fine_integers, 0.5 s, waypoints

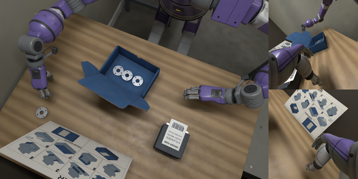R 591 -410 872, 0 1 -100, 94 35 1, 63, tips 15 7 125, 24 86 125, 6 86 125, -10 40 66. L 389 217 902, 5 -26 -97, -18 95 -26, 89, tips 15 5 124, 21 -99 125, 4 -99 125, -13 -99 122. Base. Camera 715 64 1792, -27 -12 -96, -38 92 -1
59107,-41013,87159,-17875,-25772,-190,6339,1474,740,12460,2409,8559,12508,637,8598,12511,-996,4018,6567,38930,21720,90238,-2920,30766,-4082,8923,1472,521,12413,2097,-9897,12540,371,-9907,12527,-1289,-9939,12161,0,0,0

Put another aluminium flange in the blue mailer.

70251,-41352,84195,-23099,-21420,-145,6329,1473,717,12460,2405,8495,12508,636,8612,12513,-998,4017,6576,38938,21723,90232,-2920,30766,-4100,8906,1472,545,12409,2090,-9827,12493,370,-9868,12508,-1287,-9955,12158,-6,21,-3
